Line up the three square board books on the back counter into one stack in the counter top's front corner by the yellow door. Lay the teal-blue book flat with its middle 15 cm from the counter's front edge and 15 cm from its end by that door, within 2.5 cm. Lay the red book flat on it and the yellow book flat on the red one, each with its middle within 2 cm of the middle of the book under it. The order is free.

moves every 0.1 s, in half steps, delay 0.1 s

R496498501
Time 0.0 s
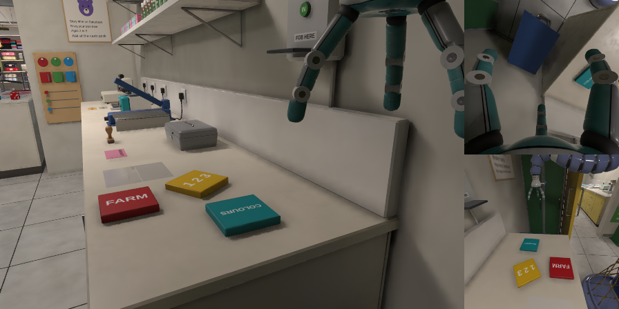C517 R538511330500600500457500590142t500418647i571541647m429541647e474446317

Rt500498499i502501499m498501499
Rt500490495i509505495m491505495
Rt500481488i517510489m483510489
Rt500477483i521512484m479512484
Rt500482485i517510486m483510486
Rt500491491
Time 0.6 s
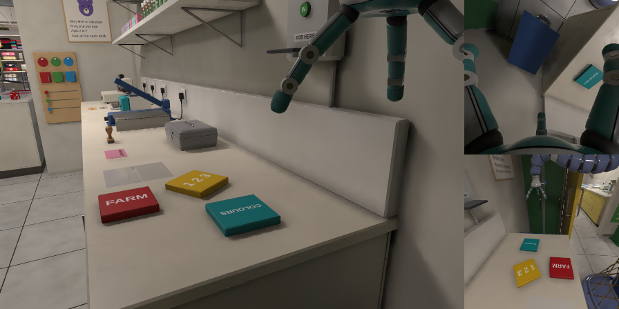C517 R538511330500600500457500590142t500394630i591553632m409553632e474446317

Rt500497497
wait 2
R496502501
R496514501e504518497
R496532501e504536497
R498550500e504554497
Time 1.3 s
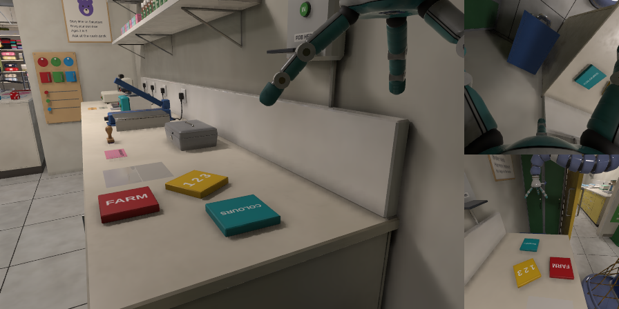C517 R538512330500600500456500590142t500391627i596555629m404555629e474448317

R498564500e502564498
R498568502e502566498
R496564503e502564498
R496558501e502562498
R496558501e502562498
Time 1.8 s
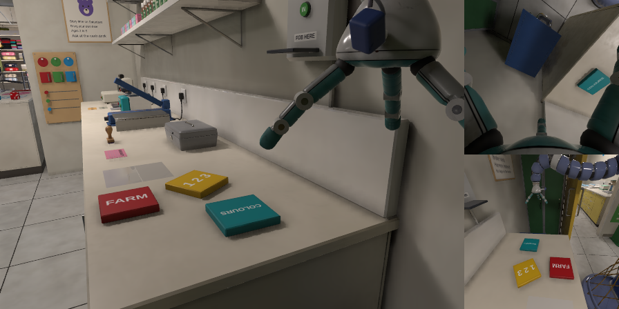C517 R538525330500600500456500590142t500391627i596555629m404555629e474461317

R496554501e502558498
R498542500e504550499
R498522500e504532499
Re504516499
hold
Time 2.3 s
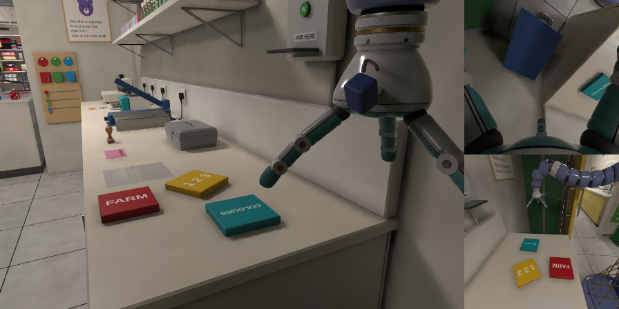C517 R538534330500600500457500590142t500391627i596555629m404555629e474470317

hold
hold
hold
R497500505
R495502509
R494504515
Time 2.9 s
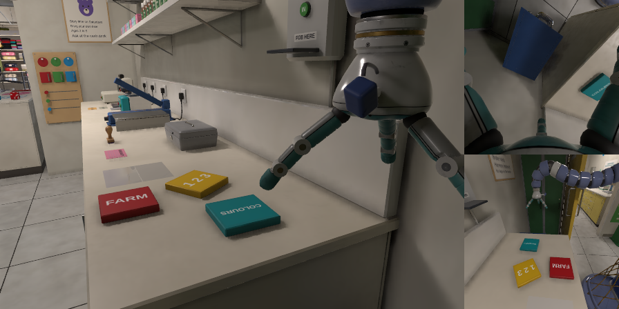C517 R538534331500600500456500590142t500391627i596555629m404555629e474470317

R494506523
R493510530
R492512538
R491516544502500500500e501518528
R490518550e502520534
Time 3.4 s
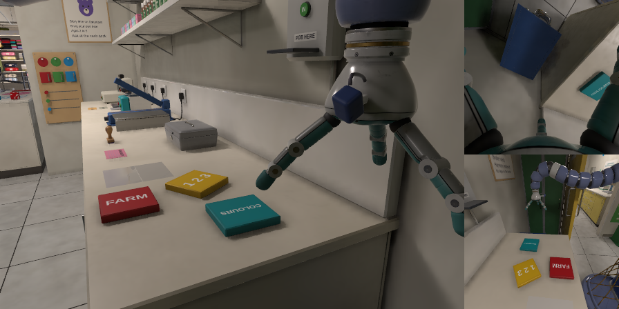C517 R537537336499600500456500590142t500391627i596555629m404555629e474471321

R489520557502502500500e500522538
R486522563e499520541
R483526568500502502500e495522543
R480528572e498524549
R479530577e492524550
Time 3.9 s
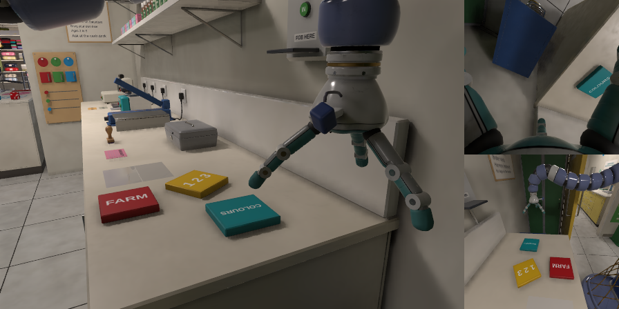C517 R535542349498600501457498590142t500391627i596555629m404555629e473475329

R477532579e493526554
R473532582e487526555
R470532586e485526557
R468534585500502500500e485528557
R466534585e483526556
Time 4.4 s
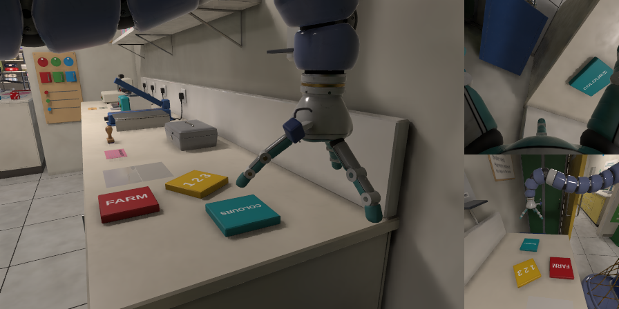C517 R530549365498600501458498591142t500391627i596555628m404555629e470480341

R464534585e481528558
R461534584500502500500e479528556
R459534584e475530557
R458532584e475528557
R457532580e473530555
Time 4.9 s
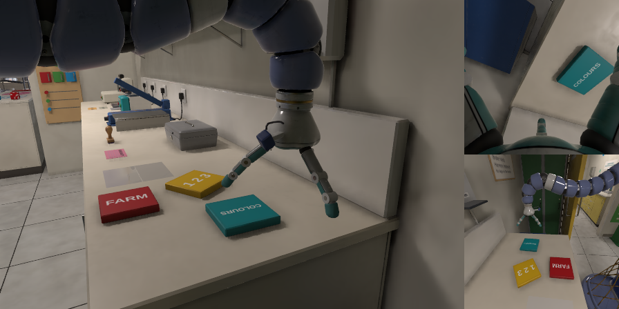C517 R523556382497600501459498591142t500391627i596555628m404555629e466486352

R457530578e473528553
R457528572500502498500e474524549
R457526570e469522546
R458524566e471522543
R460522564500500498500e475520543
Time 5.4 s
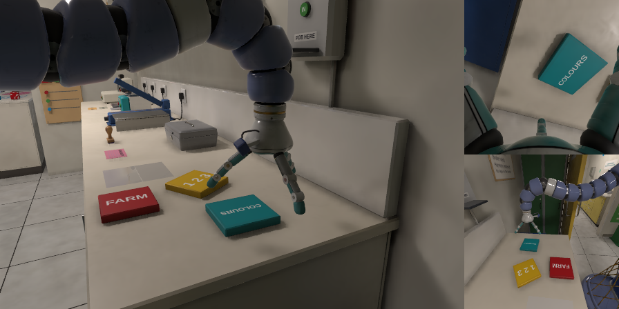C517 R514563398498600501460498591142t500391627i596555628m404555629e460491362

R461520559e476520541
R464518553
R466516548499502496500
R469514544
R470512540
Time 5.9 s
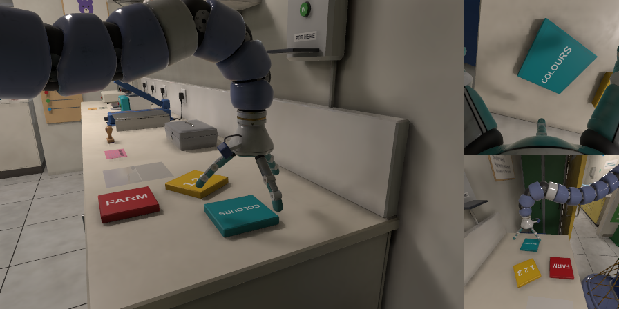C517 R508567407499600500460499592142t500391627i596555628m404555629e454494370

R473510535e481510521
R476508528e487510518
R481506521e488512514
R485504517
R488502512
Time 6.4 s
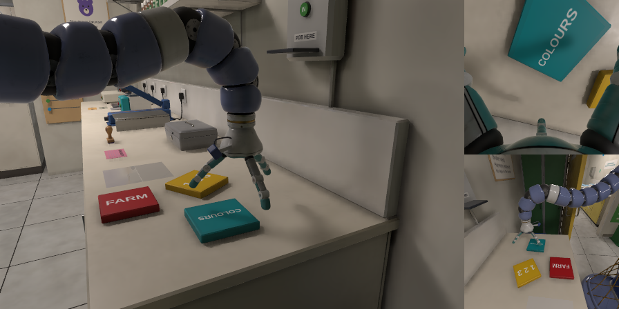C517 R504569413499600501460499592142t500391627i596555628m404555629e451496373

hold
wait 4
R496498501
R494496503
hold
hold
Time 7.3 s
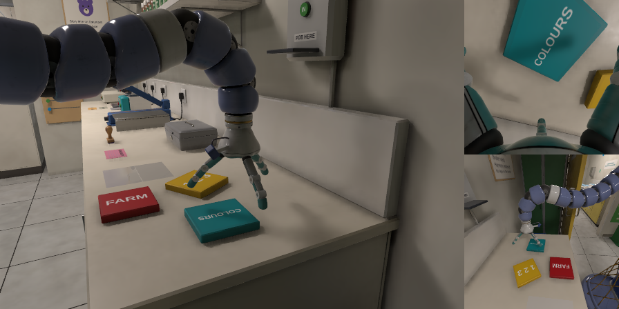C517 R503569414499600500460499592142t500391627i596555628m404555629e450497374

R498498500
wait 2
R482506491t500508506i493496505m507496505
R467512483498500498500t500503502i496498503m504498503
R449522474t500511507i485492511m515492511
R444526471t500505504i496498502m504498502
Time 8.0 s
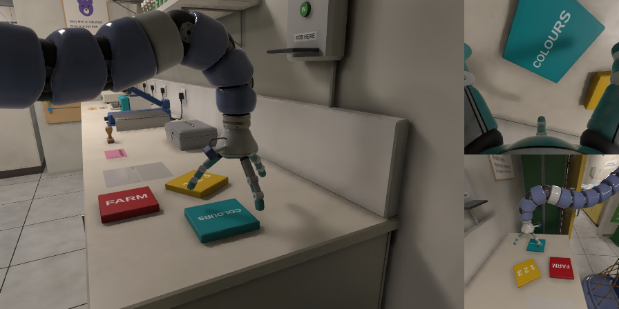C517 R500570412500600500460500592142t500395630i591553632m409553632e445501374

R449532472i497498501m503498501
R458534477t500499500i496498502m504498502
R471538485t500501501i501500500m499500500
R483536493t500504504i496497504m504497504
R494530499t500511509i490494508m510494508
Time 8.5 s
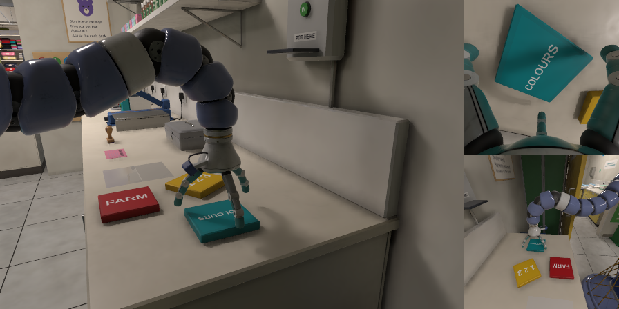C517 R492577408500600500460500592142t500401635i584549637m416549637e437509372

R496522501t500512508i489493508m511493508
R496514501t500513508i489494507m511494507
Rt500511505i489494504m511494504
R498500502t500508503i501501500m510495502
Rt500507500m498501499
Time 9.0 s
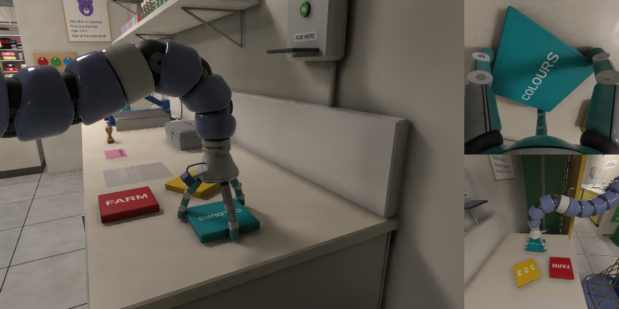C517 R492580407500600499460500592142t500418646i573541645m428541645e437510371

Rt500500499i485492505m511494504
Rt500514504i461478508m531482507
R498498500t500529505i444468503m552471503
R498496500t500536505i442470500m557472500
R498488500i444472500m557475500
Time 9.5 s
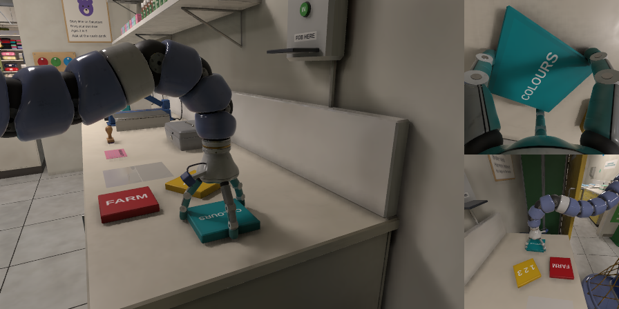C517 R492580408500600500460500592142t500420646i570537646m430536646e437510371

R498474500
R498450500i443472500
R496434501500498500500m557474499
R496444501e498470513
R500464500
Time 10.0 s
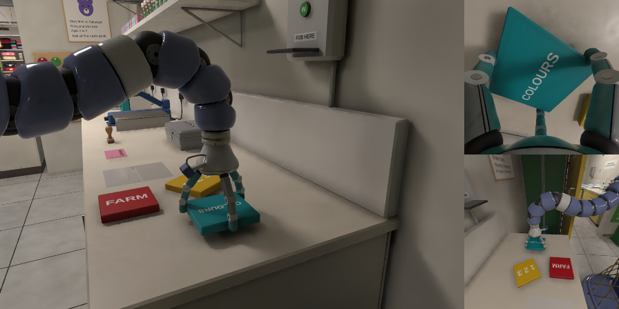C517 R492573407500600500460500592142t500422647i570538646m431537646e436507373

R500484500
hold
hold
Ri443473500m558475499
R487494494
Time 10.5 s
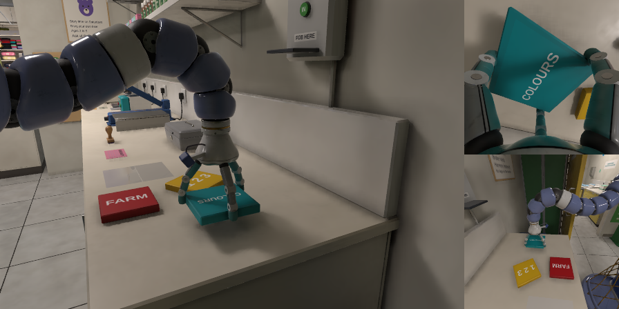C517 R492570408500600500459500591142t500422647i570538646m431537646e436506373

R468490481e462510502
R446488467500498498500e431508510
R425486454498496500500e401500515
R414484446498496500500e388490519
R409480440498496500500i442474500m558476499e384480522
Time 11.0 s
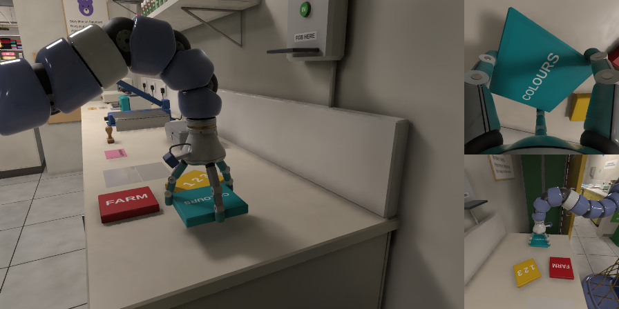C517 R482568401501600500458500591141t500422647i570538646m431537646e422507375

R406482439498496502500e385478517
R415484443e401476515
R428488449496498503500e421476511
R452492468e451480510
hold
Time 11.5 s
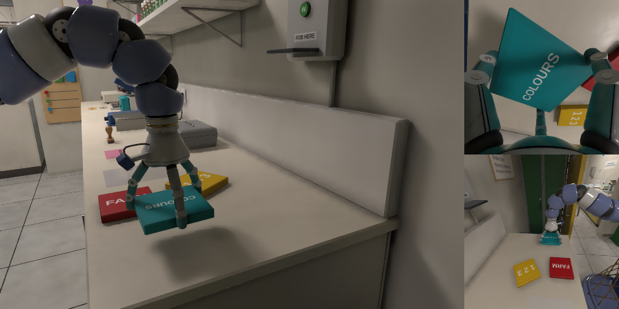C517 R467565391501600501456500590141t500423647i570538646m431537646e402502378

hold
R496498499
hold
hold
R496502501t500532504i442475500m558477499
R496512501e500514500
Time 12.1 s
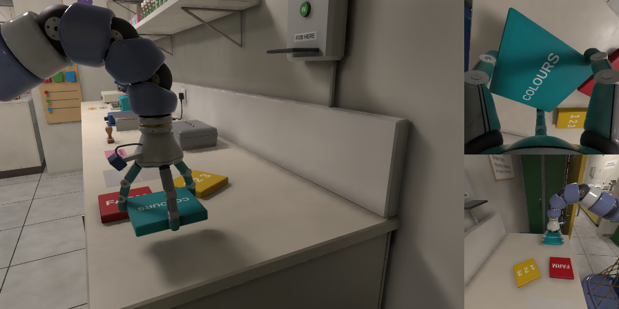C517 R466565390500600499456501590141t500423647i570538646m431537646e401502378

R498526500e500528500
R498530500e500534500
R498522500
hold
Rt500531504i441476500m559478499
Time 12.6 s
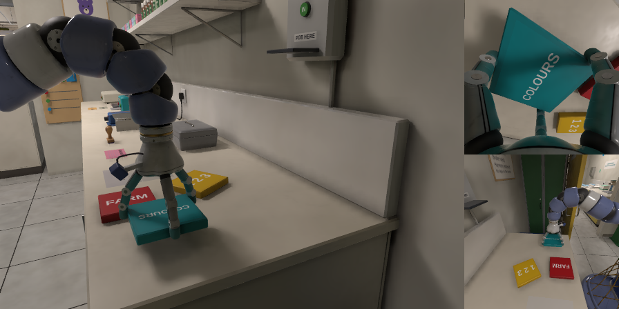C517 R466570390500600499456501590141t500423647i570538646m431537646e401507378

hold
hold
R498516500500498500500
R498534500
R498546500
R498544500
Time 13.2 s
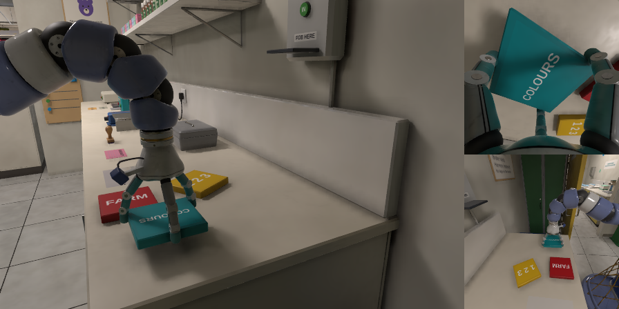C517 R466574390500600499455501589141t500423647i570538646m431538646e402509377

R498534500502500498500t500529504i441477500
R498524502
R496514503
hold
hold
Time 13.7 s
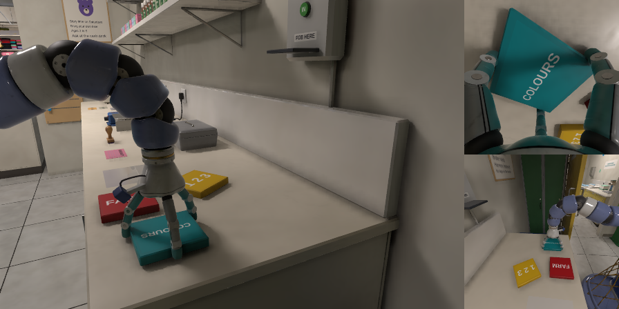C517 R466580390500600500455500589141t500423647i570538646m431537646e401512375

hold
R498502500t500514503i471487506m529487505
Rt500499500i500500501m500500501
R498502498t500498500i502501500m498501500
R498500498t500497500i502502500m497502500
R498488498t500490496i506505496m494505496
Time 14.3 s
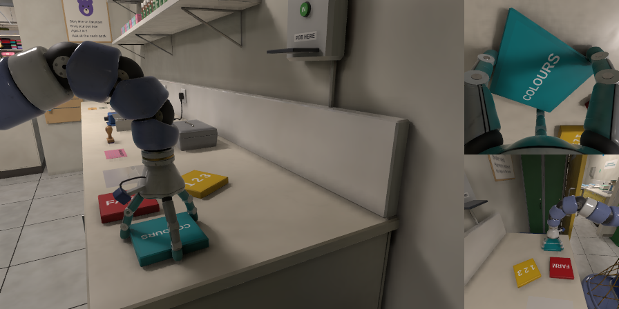C517 R466580390500600500455500589142t500420647i574540645m426539646e401512375

R496472503t500478486i515511487m485511487
R483460519t500482488i512510489m487510488
R466458540t500491494i507505494m492506493
R446468566i501501499m498502499
R431478585t500501501m501500501e450472541
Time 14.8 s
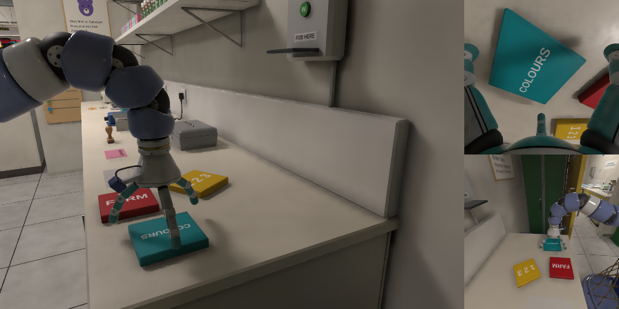C517 R462574395501600500455500589142t500400635i586550635m413550635e398509379

R423488594
R417492599e446486538
R416492602e447500533
R417494599500502502500e455500532
R421498595e458496529
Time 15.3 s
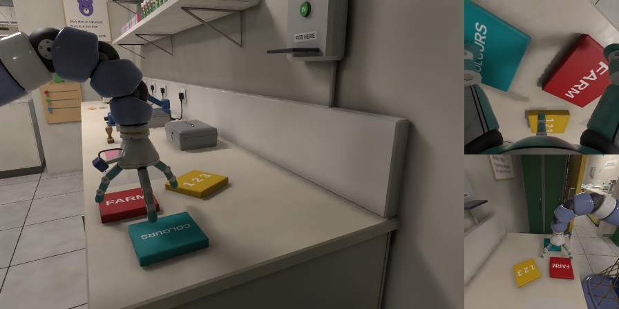C517 R446572414501600499455501590142t500401636i586549635m414549636e386506386

R426502588e462488527
R434506576
R446510562
R464508541
hold
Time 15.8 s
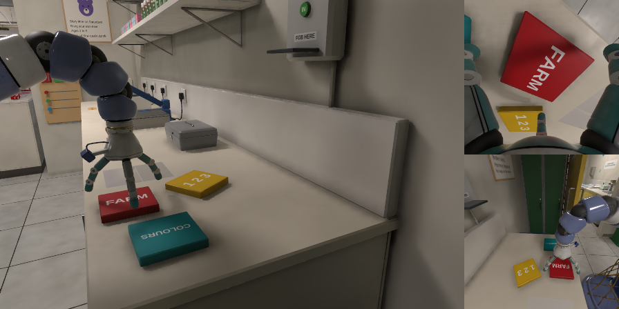C517 R434574429500600499456501590142t500401636i586549635m414549636e381505391

hold
hold
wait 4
R500500498
hold
hold
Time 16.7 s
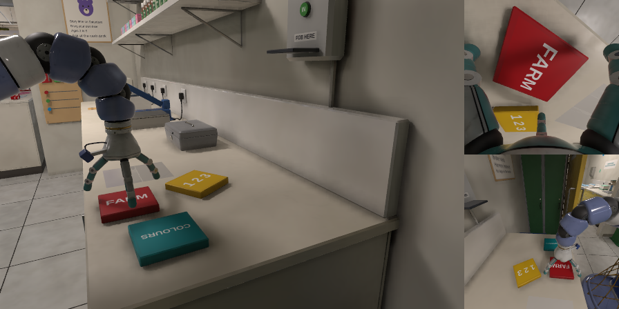C517 R433574430500600500456500590142t500401636i586549635m414549636e381505391

hold
R500516498
R499532496t500507505i495497504m505497504
R499538494t500513508i489494508m510494508
R497530496502500498500t500513508i490494508m510494508
R498516498t500511506i491495507m510494507
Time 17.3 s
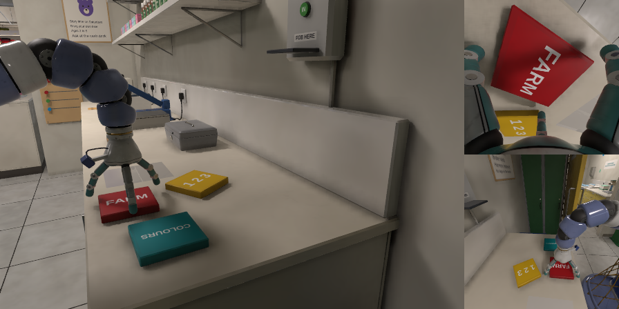C517 R433579429500600500456500590142t500410642i580546640m420546641e381508389

Rt500507504i491495505m510494505
Rt500506502i490494503m510494503
Rt500505500i501501499m506497501
Rt500501500i492496504m511495504
Rt500515504i471485508m531484507
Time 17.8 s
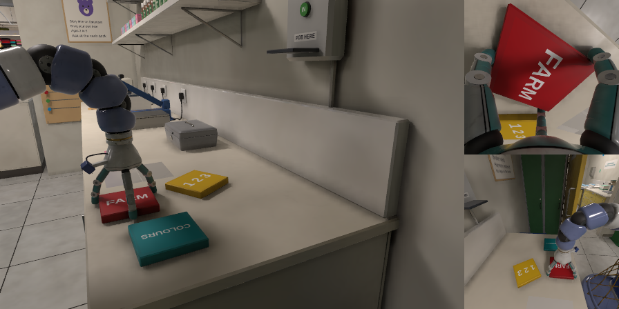C517 R434580429500600500456500590142t500419646i575542644m430540645e381509389

Rt500531505i450472506m549472503
R498498498t500536505i446471503m554470500
R498488498
R498474500m554472500
R498450500
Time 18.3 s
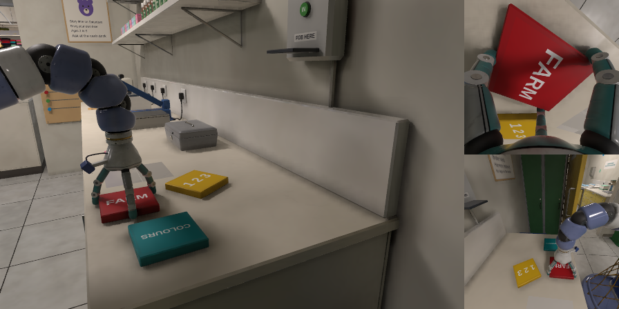C517 R433579429500600501456500590142t500421647i572539645m432538647e380508389

R498436500
R498444500
hold
hold
hold
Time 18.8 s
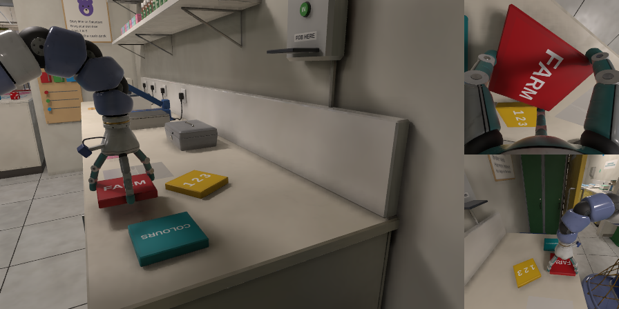C517 R433571429500600501456500590142t500421647i572539645m432538647e379504391

hold
R517496479
R537496455
R561496427
R576498408498498500500
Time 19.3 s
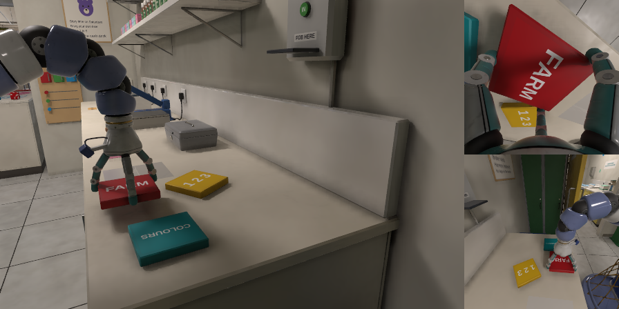C517 R438570424500600501456500590142t500421647i572539645m432538647e382505389

R584498397i447473503m555473500e554504471
R589498392e559500468
R584498397e559500468
R577498404500498500500
R569498415
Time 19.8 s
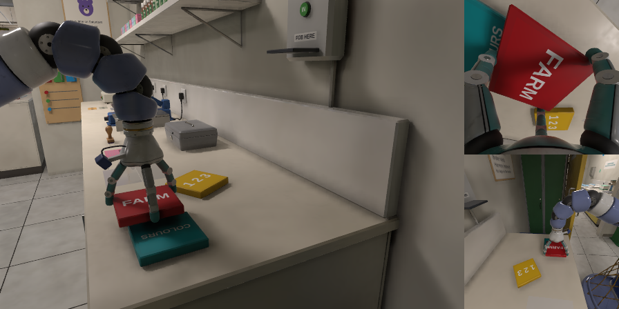C517 R455570403500600501455500589142t500422647i572539645m432538647e393506383

R560502425e549496476
R548508439e539496477
R535516454498498498500e527502481
R522520472e518508487
R510522486e510512490
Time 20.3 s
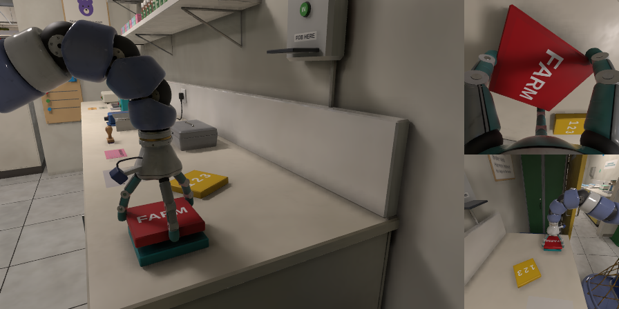C517 R465573391500600500454500589142t500422647i572539645m432538647e401507378

hold
Ri446474503m555474500
R498500500
hold
hold
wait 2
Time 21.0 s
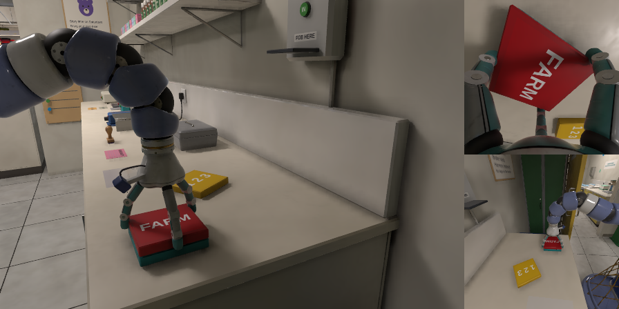C517 R466575390501600500454500589142t500422647i572539645m432538647e401508377

R496498503
hold
Ri446475503m556475500
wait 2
R498500500t500517504i473487507m528487505
R498502500t500499500i500500501m500500501
Rt500498500i502501500m498501500
R498500500t500496500i502501500m497502500
R498484500500500500500t500490496i506504496m493505496
R499468506t500479487i514510488m484511488
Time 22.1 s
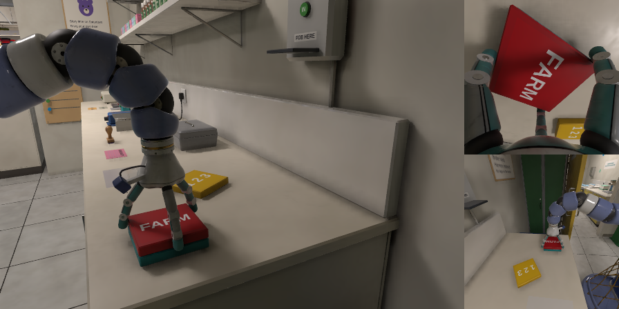C517 R466575391501600500454500589142t500416646i577542644m426541645e401508377

R502460534500494500500t500485489i512509489m487509489
R503466568500486500500t500492494i506505494m492505493
R508478604500478500500i500501499m498501498
R509490624502472500500t500501500
R512494632502470500500
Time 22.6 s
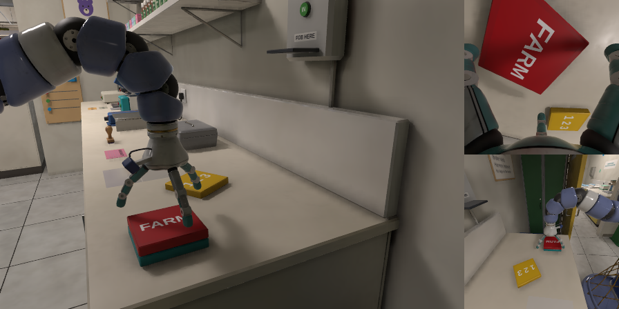C517 R467569404500600499445501584142t500401635i586550635m414549636e406503382

R512496630504472499500
R508498620504474499500
R508498608504476499500
R504500597504478499500
R506498592504480499500e570478517
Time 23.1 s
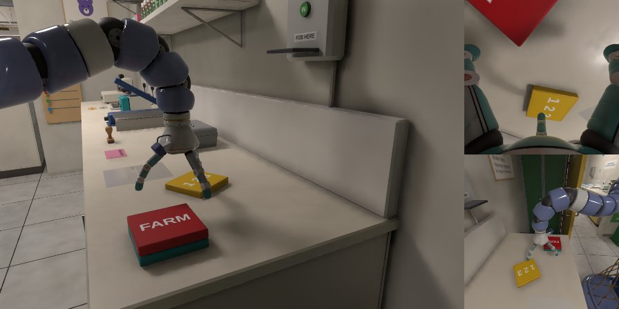C517 R470569429501600499431501572142t500402635i586550635m414549636e420498386

R505500590504480499500e564484528
R507498590504480499500e563482538
R507502588502482502500e560480545
R507504588504482499500e555474549
R509506588504482499500e550466556
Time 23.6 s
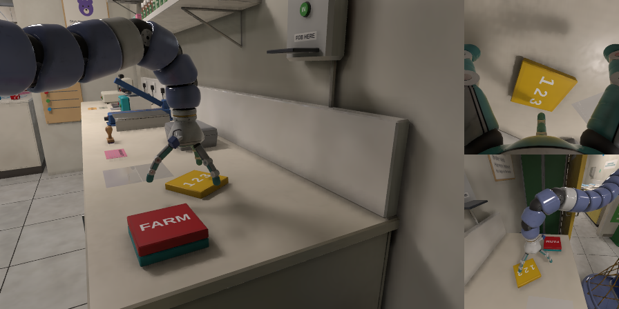C517 R471570446500600500421501562142t500402635i586550635m414549636e433493393

R505514578504484499500e542464556
R506516570504486499500e536460559
R503518554504490499500e525466551
R502512534e514476534
R501502518e505490515
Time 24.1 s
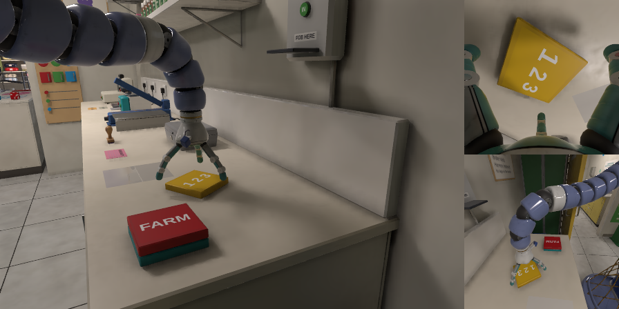C517 R473574460500600501416500554142t500402635i586550635m414549636e439485404

Re501500506
hold
hold
R497520496498498498500
R495536495t500504504i495497505m506497505
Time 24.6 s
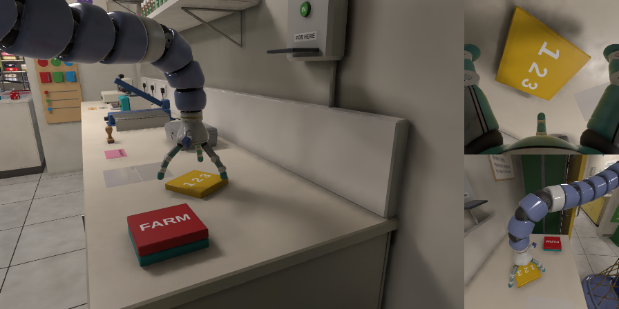C517 R472574460500600501416500554142t500402635i586550635m414549636e439485405

R495540495t500510508i490494509m511494509
R497530496t500511507i489494508m511494508
Rt500512508i488493508m512493507
R498504500t500510505i488493505m512493504
Rt500508503i493496502m510495502
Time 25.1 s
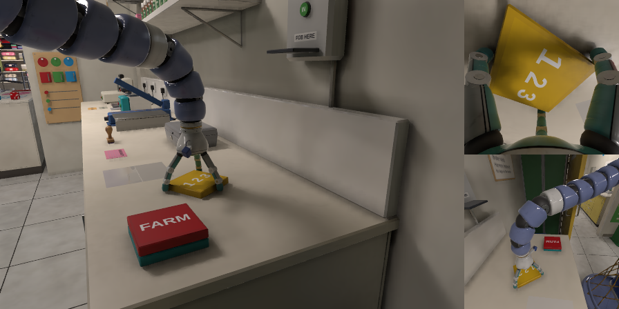C517 R472581460501600500415500553142t500416646i574543645m428541645e440484406

Rt500503500i499500501m503499502
Rt500509503i482490507m521489507
Rt500524505i460477508m542477506
Rt500536505i444469503m556468500
R498496498t500536505m556470500
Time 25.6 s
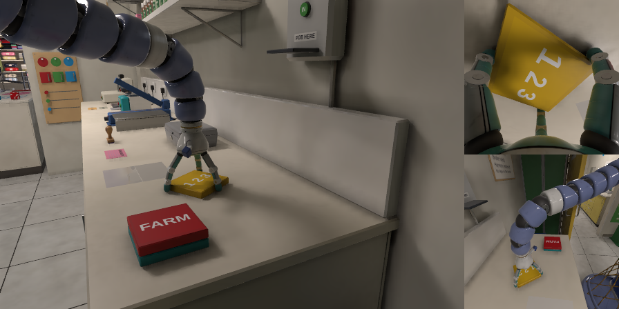C517 R472580460501600500415500553142t500420646i571539646m431538647e440485406

R498488500i447473502m555471499
R498474500
R498450500m556472499
R496434501
R497446494
